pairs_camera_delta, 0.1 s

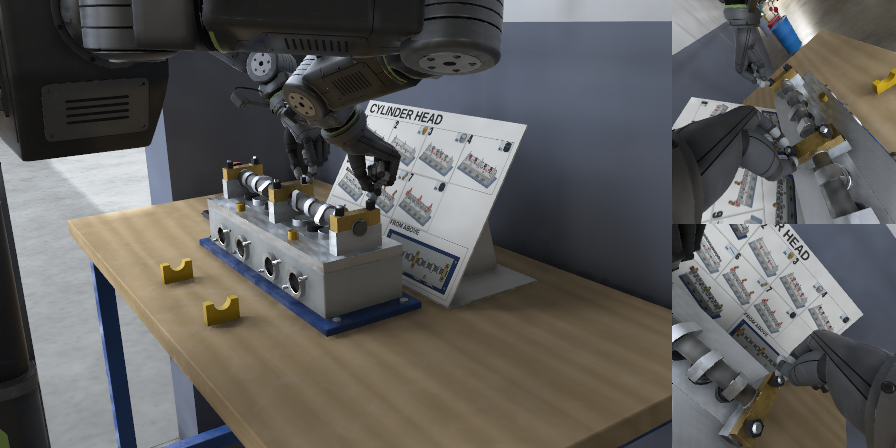R 52 -38 1017, 5 95 31, 80 -22 56, 0, tips 23 55 94, 14 43 104, 6 38 53, -8 36 47, -18 35 43. L -54 -84 1177, 3 95 31, -64 -22 73, 7, tips 13 -25 103, 13 -53 104, 5 -36 62, -8 -34 55, -18 -33 49. Base. Camera 442, -3 -95 -30

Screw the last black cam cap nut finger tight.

R: position x=-3 y=+2 z=-5 rotation rx=-0.5 ry=-0.1 rz=+0.2 thumb thumb_x=-8 thumb_y=+0 thumb_z=+0 index index_x=+5 index_y=-21 index_z=-12 middle middle_x=+0 middle_y=+0 middle_z=+0 ring ring_x=+0 ring_y=-1 ring_z=+0 little little_x=+1 little_y=-1 little_z=+0 | L: position x=-1 y=-2 z=-2 rotation rx=-0.7 ry=-4.6 rz=-2.0 thumb thumb_x=+0 thumb_y=+1 thumb_z=+2 index index_x=+0 index_y=+1 index_z=+2 middle middle_x=+0 middle_y=+0 middle_z=+1 ring ring_x=+0 ring_y=+0 ring_z=+1 little little_x=+0 little_y=+0 little_z=+1 | base forward=+0 left=+0 turn_left=+0.0
